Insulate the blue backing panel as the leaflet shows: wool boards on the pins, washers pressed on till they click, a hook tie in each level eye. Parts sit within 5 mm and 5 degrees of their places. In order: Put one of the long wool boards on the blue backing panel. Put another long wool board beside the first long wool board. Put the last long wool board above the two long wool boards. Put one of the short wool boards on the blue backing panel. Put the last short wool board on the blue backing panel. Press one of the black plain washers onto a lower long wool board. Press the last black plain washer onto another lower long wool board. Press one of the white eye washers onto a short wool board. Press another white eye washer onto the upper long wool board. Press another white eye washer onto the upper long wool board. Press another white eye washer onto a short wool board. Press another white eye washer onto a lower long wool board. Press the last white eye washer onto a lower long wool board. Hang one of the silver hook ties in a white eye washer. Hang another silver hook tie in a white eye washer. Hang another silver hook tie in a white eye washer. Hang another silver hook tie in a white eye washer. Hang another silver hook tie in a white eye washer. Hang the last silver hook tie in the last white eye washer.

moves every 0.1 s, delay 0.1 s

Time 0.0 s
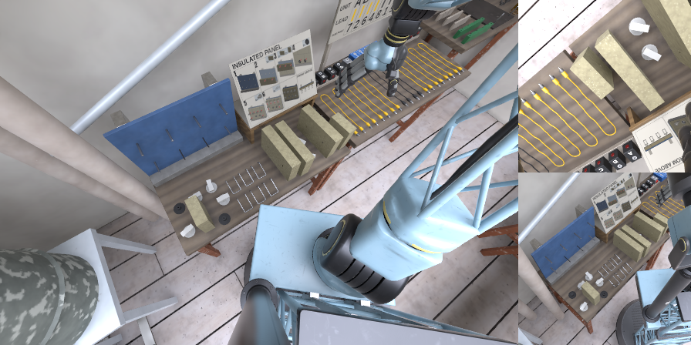C565 R595641399500600500401500514152t500408676i530590678m500590678r470590678e580507304

hold
B496500500
B485500500
B469500500
B455500500
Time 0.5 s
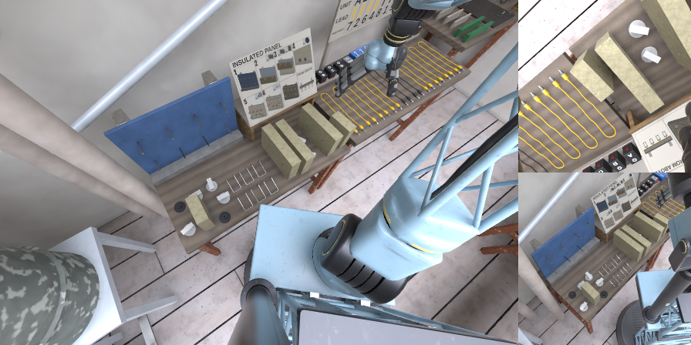C565 R595642399500600500401500514152t500408676i530590678m500590678r470590678e581507305

B445500500
B439500500
B438500500
B442500500
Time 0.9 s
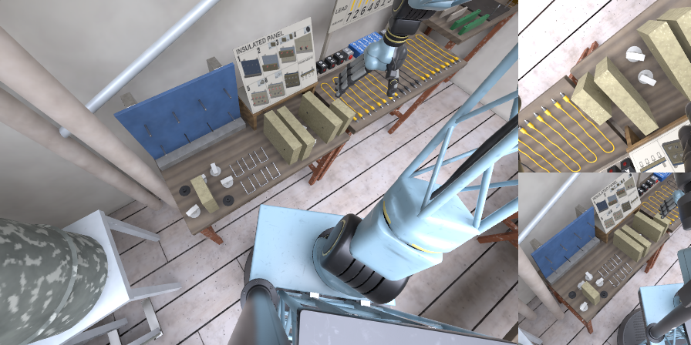C565 R595642399500600500401500514152t500408676i530590678m500590678r470590678e581507307

B450500500
B462500500
B477500500
hold
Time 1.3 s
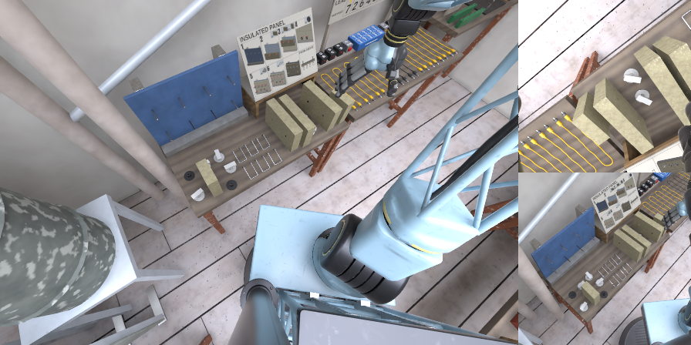C565 R595641399500600501401500514152t500408676i530590678m500590678r470590678e581507306

hold
hold
hold
hold
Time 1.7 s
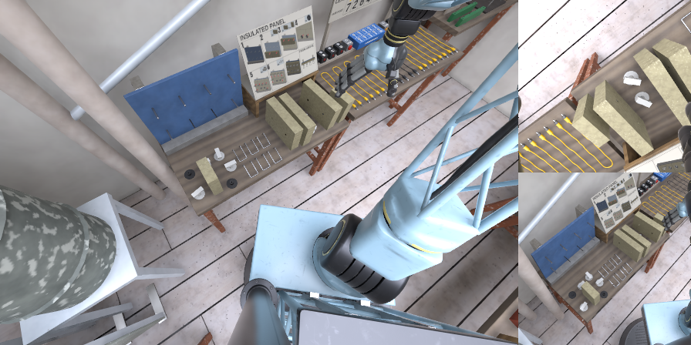C565 R595641399500600500401500514152t500408676i530590678m500590678r470590678e580507304

hold
R491507504501499498500t500501500i500499500m500499500r500499500
R482514508503497495500t500504500i500495500m500495500r500495500
R474520511506495490500t500508500i500492500m500492500r500492500
